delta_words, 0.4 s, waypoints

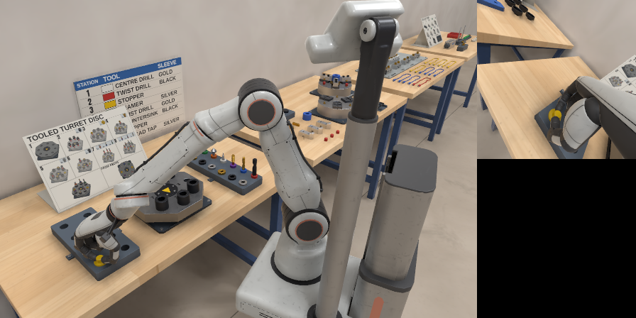R -408 820 809, 1 100 1, -96 0 29, 4, tips 25 48 154, 25 85 156, 9 61 100, -14 57 89, -30 56 80. Base. Camera 855, 0 50 87, 100 -1 0

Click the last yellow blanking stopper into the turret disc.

R up 10 close 4t502520490i504479489m500500493r500501493l500501496 B500500500
